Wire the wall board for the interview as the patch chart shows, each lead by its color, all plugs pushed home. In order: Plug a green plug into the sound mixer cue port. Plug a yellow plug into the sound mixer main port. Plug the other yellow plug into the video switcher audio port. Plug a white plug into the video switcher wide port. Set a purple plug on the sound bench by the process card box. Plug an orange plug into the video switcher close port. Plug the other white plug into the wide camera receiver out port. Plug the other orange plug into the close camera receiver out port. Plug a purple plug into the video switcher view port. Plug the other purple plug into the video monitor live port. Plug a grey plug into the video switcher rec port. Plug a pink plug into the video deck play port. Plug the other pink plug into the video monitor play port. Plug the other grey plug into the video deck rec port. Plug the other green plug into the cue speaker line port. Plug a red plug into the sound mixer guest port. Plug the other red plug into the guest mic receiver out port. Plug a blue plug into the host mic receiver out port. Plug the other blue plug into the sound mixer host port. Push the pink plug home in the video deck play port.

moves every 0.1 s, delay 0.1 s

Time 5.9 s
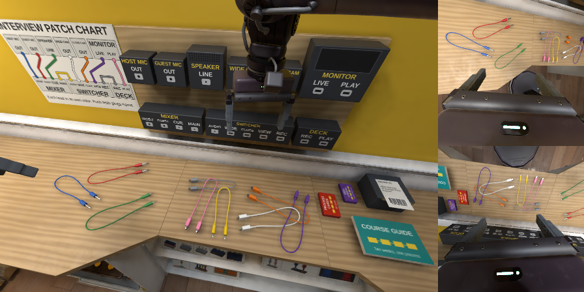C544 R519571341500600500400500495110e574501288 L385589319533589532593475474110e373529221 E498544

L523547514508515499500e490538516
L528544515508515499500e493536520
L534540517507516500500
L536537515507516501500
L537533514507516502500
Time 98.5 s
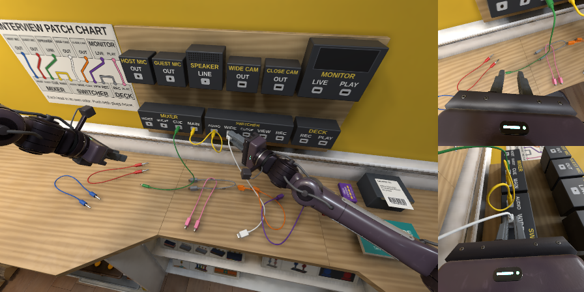C544 R506606375433500575500400500011e606599270 L420610354530582548585500447028e370556253 E498544

hold
R501500508
hold
hold
R501500506
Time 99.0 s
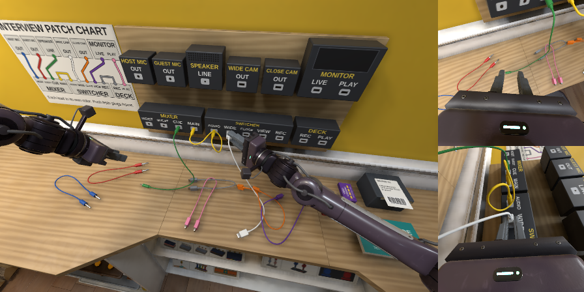C544 R506606376433500574500400500011e605600270 L420610354530582549585500447028e370556253 E498544

R501500504
R501500502
R500500500
R500500498
R499500496
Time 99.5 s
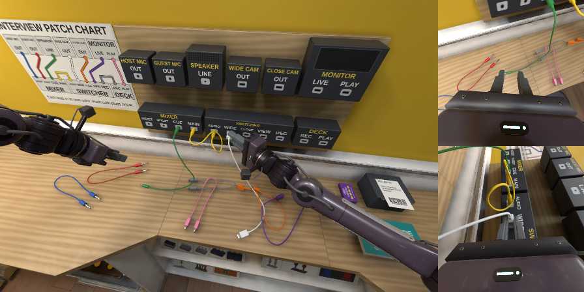C544 R506606375434500575500400499011e606600269 L420610354530582548585500447028e370556252 E498544

hold
hold
R501498498500500500500
hold
hold
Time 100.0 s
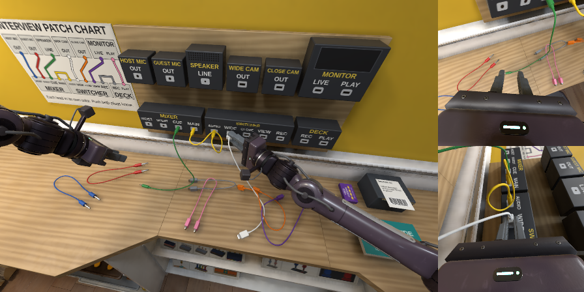C544 R507606374435500576500400500011e606600268 L420610353530582548585500447028e370556251 E498544

hold
R501499499
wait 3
R501499498500500500515
hold
hold
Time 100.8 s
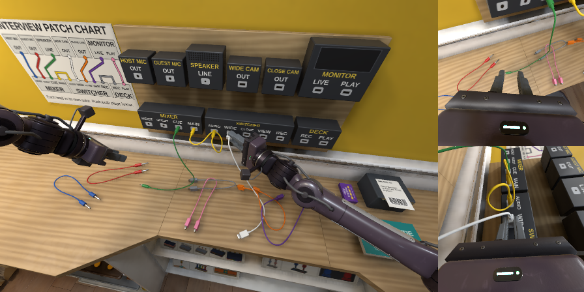C544 R507606374435500576500400500011e606600268 L421610353530582548585500447028e370556251 E498544

hold
hold
hold
R505500492
R509500483
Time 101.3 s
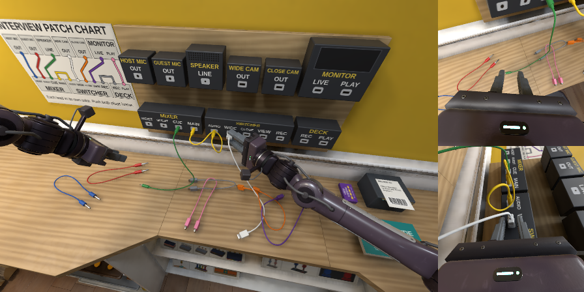C544 R507606374435500576500400500026e606600268 L420610353530582548585500447028e370556251 E498544

R516500474499500499500
R521501470499500498500
R525504475498501494500
R526507483496501489500
R525508491495502486500
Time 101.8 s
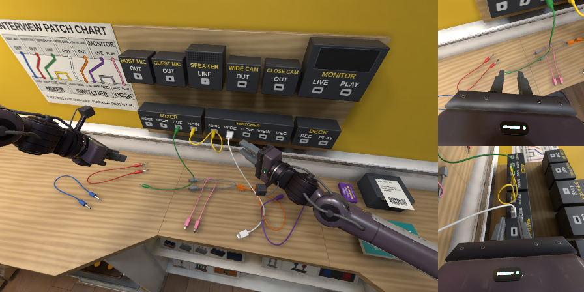C544 R517607362436507576493400503026e616592259 L420610353530582548585500447028e369556251 E498544

R523508495496503486500
R523508495496502486500
R524508494495502486500
R524508493495503486500
R523508493495502486504
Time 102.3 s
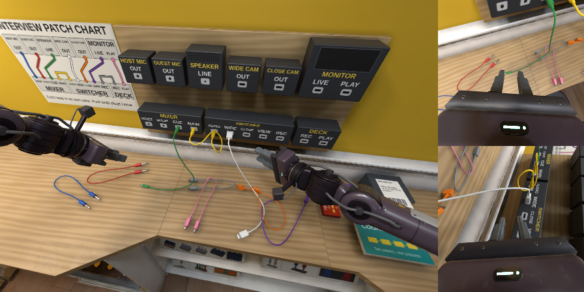C544 R530612358444530577467407512026e624578254 L420610353530582548585500447028e370556251 E498544

R524508494495502485500
R524508494495502485500
R523508493495503486500
R523507493495503486504
R524507494495502486500
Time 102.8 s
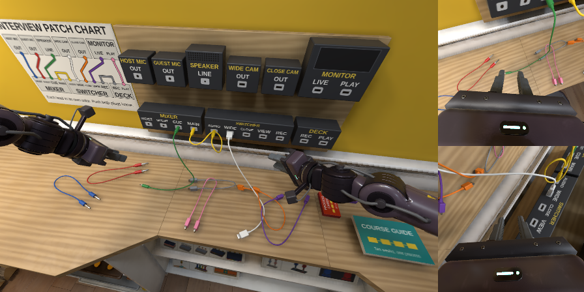C544 R543617355459551576443421523030e627568252 L420610353530582548585500447028e369556251 E498544

R524507494495502485500
R523508493495503485500
R523508493495503486500
R524510493495502486503
R524513493495502486500
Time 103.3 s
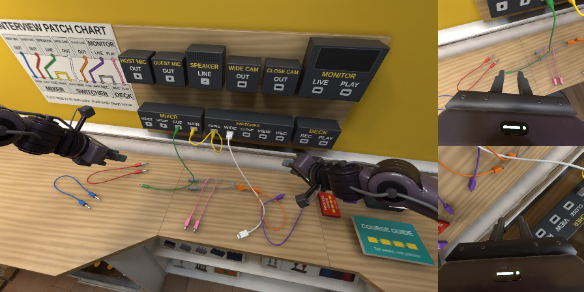C544 R556622352479567572425442532033e628564251 L420610353530582548585500447028e369556251 E498544

R522520493495503486495
R521526494495503485500
R521528495495502485500
R521527494495502486500e495513510
R521528494495503486500
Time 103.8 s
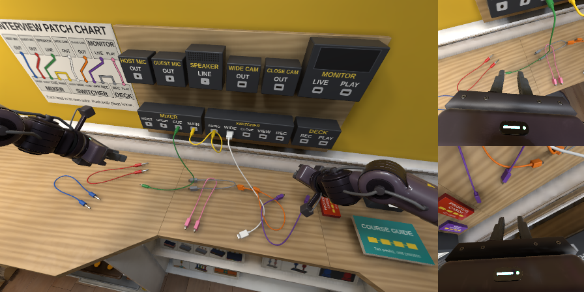C544 R568634349501576565414468540028e626569254 L420610353530582548585500447028e369556251 E498544

R521528495496503485500
R520529494495503485500
R520527495495503486500
R516521495496502489500
R511513495498501493500
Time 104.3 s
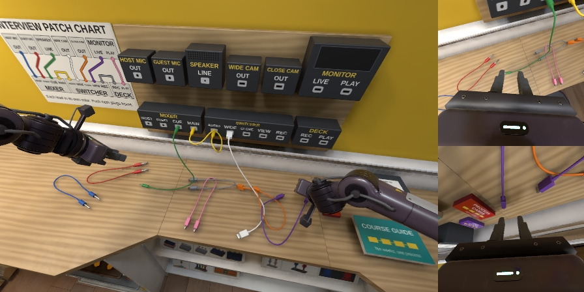C544 R579649347525578558411495546028e623577259 L420610353530582548585500447028e369556251 E498544

R505506497499501496500
hold
hold
hold
hold
R501502499
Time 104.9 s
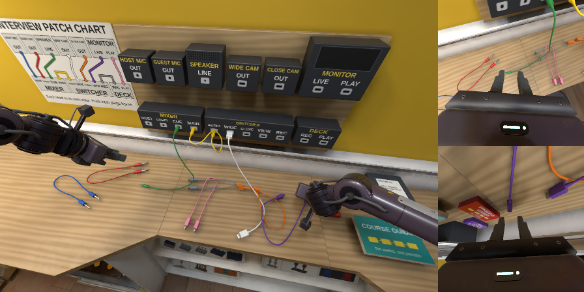C544 R581652347530577556412500547028e622579260 L420610353530582548585500447028e369556251 E498544

R501505499500501500500
R501506499500502500500
R500505500
R500504500501502500500
R501504500501502500503
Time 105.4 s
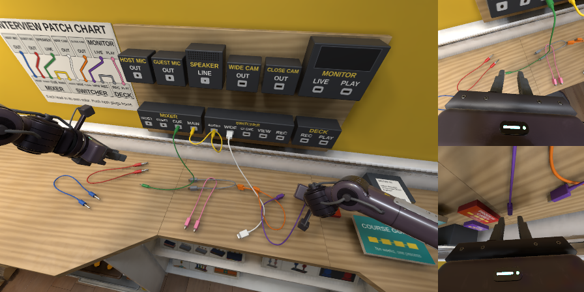C544 R581655347531577556413500548028e621580260 L420610353530582548585500447028e369556251 E498544

R501505500500502500500
R501505499
R500504499500501501500
R500504499500502500496
R500504499501502500494
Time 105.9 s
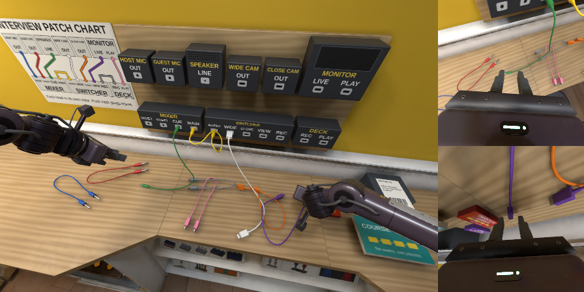C544 R582657347533577555414500551031e621582260 L420610353530582548585500447028e369556251 E498544

R501505499501502500500
R501505499
R500504499500501500500
R500503499
R500502500
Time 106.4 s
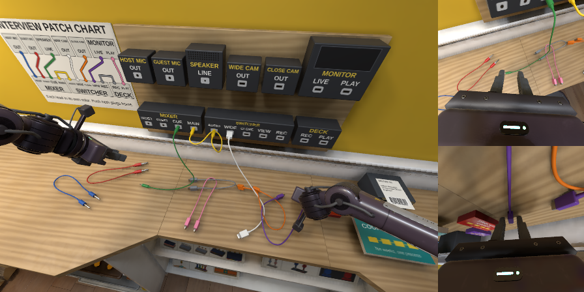C544 R582660347534577554416500554025e620583261 L420610353530582548585500447028e369556251 E498544

R500502500
R500502499
hold
R501500499
hold
hold
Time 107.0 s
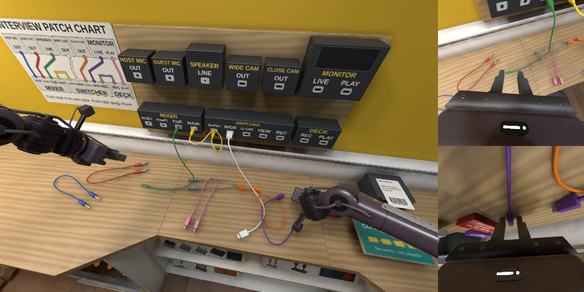C544 R582661347534577554416500554025e620584261 L420610353530582548585500447028e369556251 E498544

R500500499500500500475
hold
hold
hold
hold
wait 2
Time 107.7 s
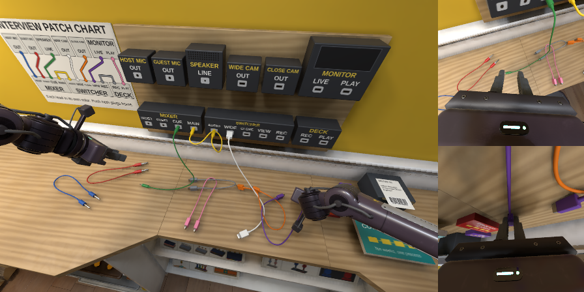C544 R582662347534577554416500554011e620584261 L420610353530582548585500447028e369556251 E498544

hold
hold
hold
R498494499501498502500
R496487498502496505500
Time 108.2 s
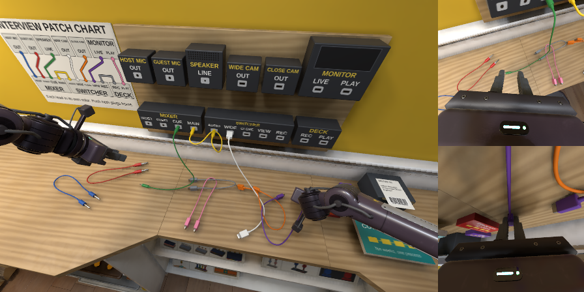C544 R582661347534577554416499554011e620584261 L420610353530582548585500447028e369556251 E498544

R493479496503493507500
R490474495503491509500
R489472496504490510500
R488471497504490510500
R488470497504489510500
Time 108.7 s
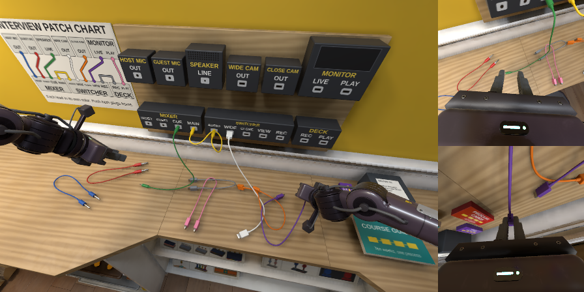C544 R577649346513577562410483540011e626572255 L420610353530582548585500447028e369556251 E498544

R488470496504489511500
R486472496504490511500
R484474497504490510500
R482475498505489510500
R480476498505489510500
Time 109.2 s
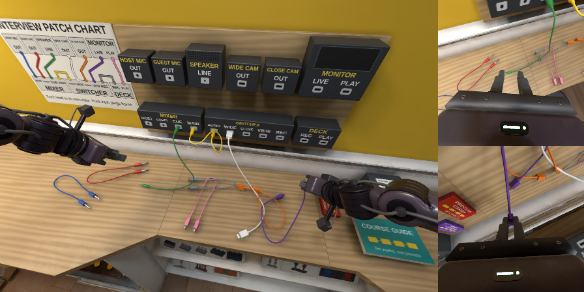C544 R569634344485572568409463520011e629556247 L420610353530582548585500447028e369556252 E498544

R478478498504490510500
R477478498504490511500
R478478498504490511500
R479477497504489510500
R479476497504489510500
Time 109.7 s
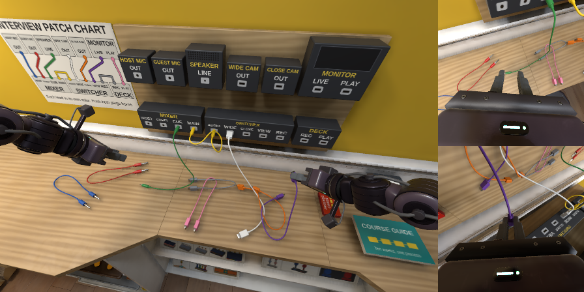C544 R556621343459561567417445499011e629549243 L420610353530582548585500447028e369556252 E498544

R479475497504490510500
R479475497504490510500
R480475496505490510500
R481475496505490511500
R480475496504489511500
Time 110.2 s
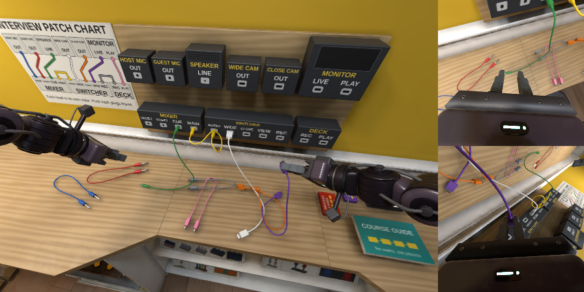C544 R545608342436546561431431479011e629546241 L420610353530582548585500447028e369556252 E498544

R479475496504489510500
R480474496504490510500
R480475496504490510500
R480475496504490510500
R479475496504489511500
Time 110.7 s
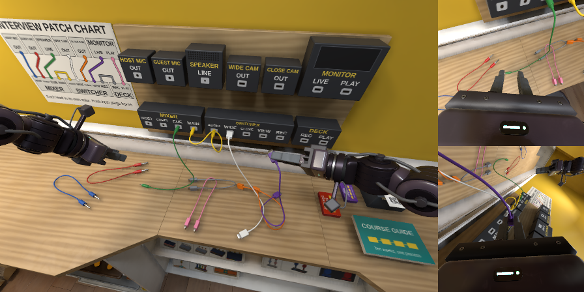C544 R534594340417527549451422461011e629550243 L420610353530582548585500447028e369556252 E498544

R479474496504489511500
R480475496504490510500
R481477495504490510500
R481476495504490510500
R482476496504490510500e495518517
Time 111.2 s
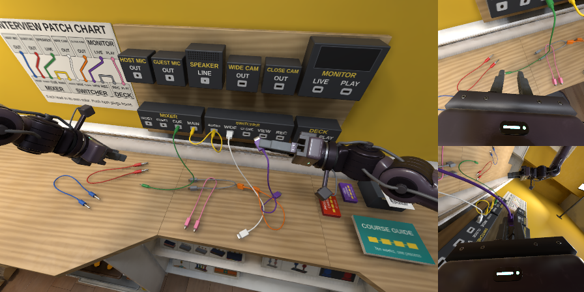C544 R522581339406507532476418448011e629559249 L420610353530582548585500447028e369556252 E498544

R486481496504492508500
R491487496503495506500
R496493497
R499497498500499501500
hold
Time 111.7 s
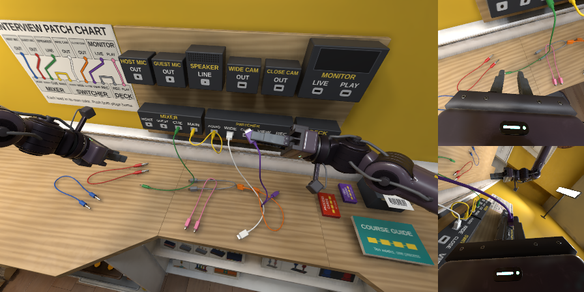C544 R517575337403495522491419443011e627566255 L420611353530582548585500447028e369556251 E498544

hold
hold
hold
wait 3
R498497498500499500500
R495495497501498501500
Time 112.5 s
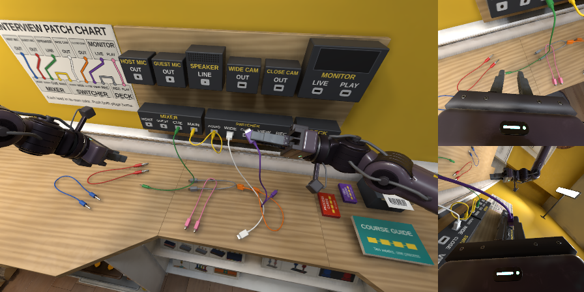C544 R517575337403495522492418443011e627566255 L420611353530582548585500447028e369556251 E498544

R491492496501497503500
R489489496501495504500
R488487496502495504500
R488487495502495504500
R488488495502495504500
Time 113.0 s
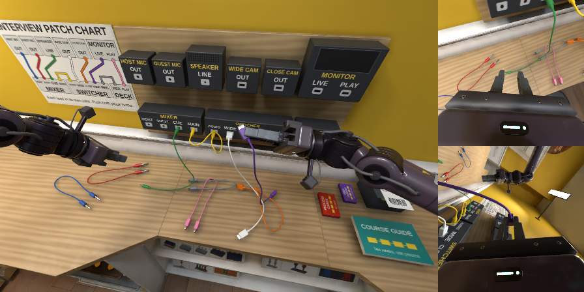C544 R512570336402489515500419441011e625571259 L420611353530582548585500447028e369556251 E498544

R488488495502495505500
R488488495501495505500
R488487496501495504500
R488487496502495504500
R488488495502495504500
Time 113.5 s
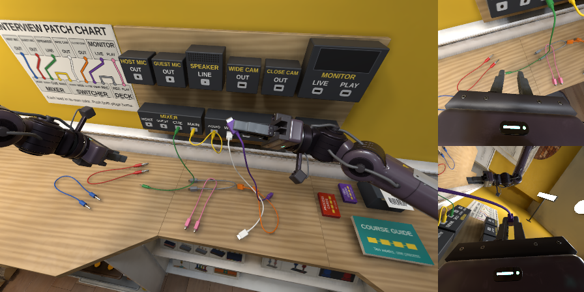C544 R505564334402481505512422439011e621576265 L420611353530582548585500447028e369556251 E498544

R488488495502494504500
R488488495502495504500
R489488495501495504500
R489488495501495504500
R489488495502495504500
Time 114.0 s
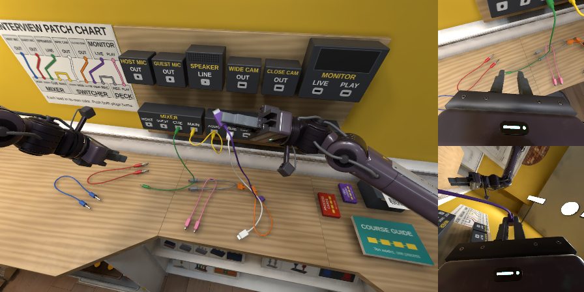C544 R498557332404473494524425439011e616581272 L420611353530582548585500447028e370556251 E498544

R490488495502495504500
R490488495501495504500
R490488496501495504500
R492491497501496504500
R495494497501497503500
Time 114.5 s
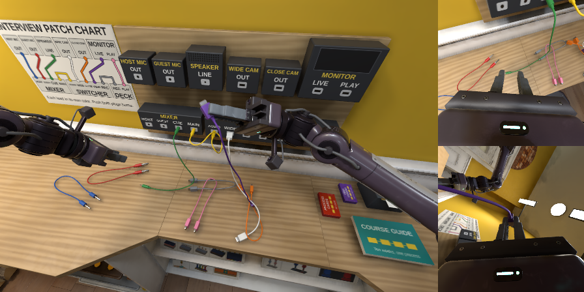C544 R492551330407467484536429440011e609585279 L420611353530582548585500447028e370556251 E498544

R498496498
hold
hold
hold
hold
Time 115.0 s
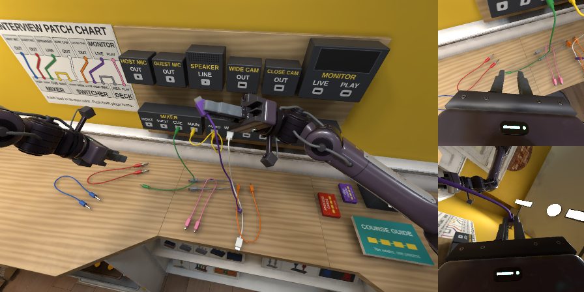C544 R490549330409464481539430440011e607586281 L421611353530582548585500447028e370556251 E498544

hold
R502499499
hold
hold
hold
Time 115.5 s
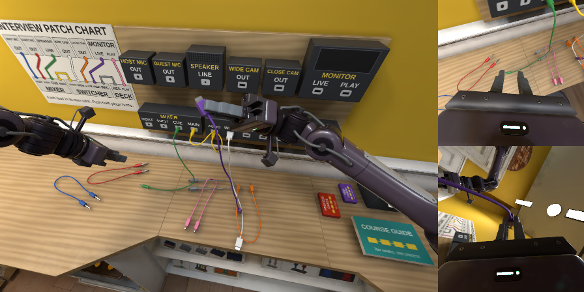C544 R490549330408464481539430440011e607586281 L420611353530582548585500447028e370556251 E498544

R505498499e503496501
R510496499
R516492500500501500500
R520490500
R522490500500501500500
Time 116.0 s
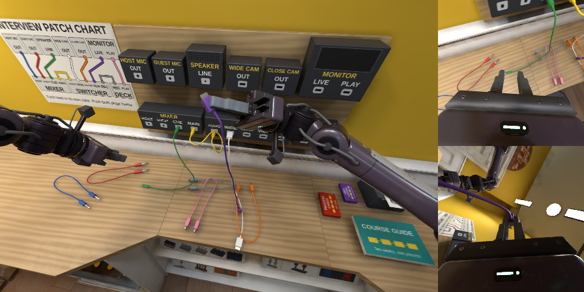C544 R494547330408464482539430440011e610583279 L421610353530582548585500447028e370556251 E498544

R522490500
R522489501501501500500
R521488501
R522488501500501501500
R523489501
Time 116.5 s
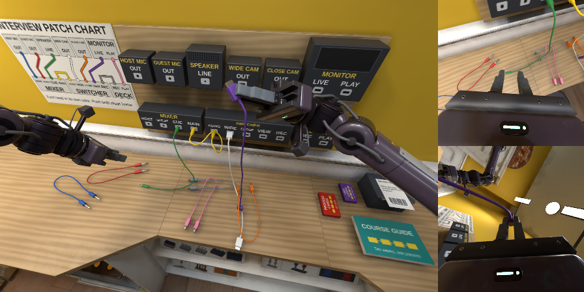C544 R506542331408465484537430439011e615580274 L420610353530582548585500447028e370556251 E498544

R523490500500501500500
R523490502500502500500
R523493504500502500500
R523496507499503500500
R523498510499503500500
